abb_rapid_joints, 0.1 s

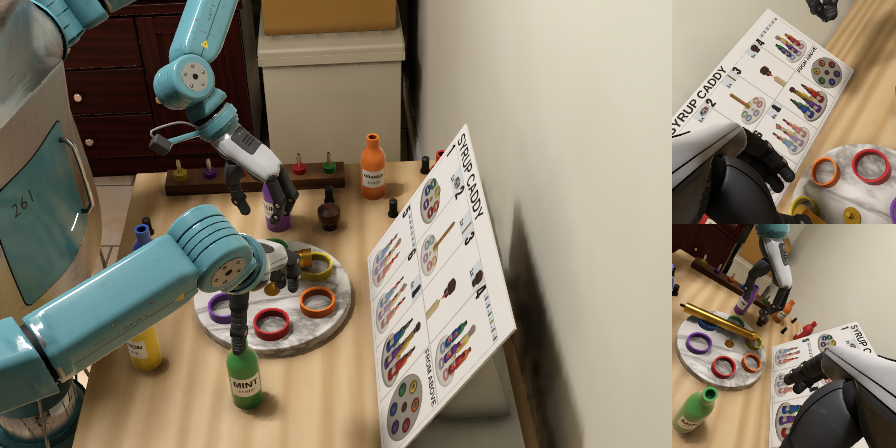R joints 93 45 -81 97 106 -64 -30, 496 -133 233, 0 0 -100, 21 98 0, 96, tips 15 -12 123, 21 106 124, 4 106 125. L joints 123 36 -127 138 48 -66 106, 410 127 173, 1 1 -100, -99 14 -1, 35, tips 15 -22 124, 21 -72 125, 4 -72 125. Torso joints 326. Base. Camera 789 -874 1026, -20 74 -64, 97 23 -4
T_ROB_R: MoveAbsJ [93.1,45.5,-81.1,96.6,106.4,-63.9,-30.3], vmax, fine, tool0;
T_ROB_R: g_MoveTo 96.0;
T_ROB_R: Set_thumb [15.0,-11.9,123.1];
T_ROB_R: Set_index [21.2,105.6,124.3];
T_ROB_R: Set_middle [4.1,106.2,125.3];
T_ROB_L: MoveAbsJ [122.9,36.0,-127.0,137.8,48.1,-65.6,105.9], vmax, fine, tool0;
T_ROB_L: g_MoveTo 34.8;
T_ROB_L: Set_thumb [14.9,-21.9,124.1];
T_ROB_L: Set_index [21.2,-71.8,125.3];
T_ROB_L: Set_middle [4.1,-71.6,125.3];
Set_torso [325.7];
Set_base [0.0,0.0,0.0];

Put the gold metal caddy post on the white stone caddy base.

T_ROB_R: MoveAbsJ [92.9,45.3,-81.2,96.3,106.4,-63.8,-30.5], vmax, fine, tool0;
T_ROB_L: MoveAbsJ [122.4,36.7,-127.4,137.5,47.0,-64.3,104.2], vmax, fine, tool0;
T_ROB_L: g_MoveTo 35.3;
T_ROB_L: Set_thumb [15.2,-22.0,124.1];
T_ROB_L: Set_index [21.2,-71.5,125.3];
T_ROB_L: Set_middle [4.1,-71.3,125.2];
Set_torso [326.6];
Set_base [-0.2,-0.1,0.0];
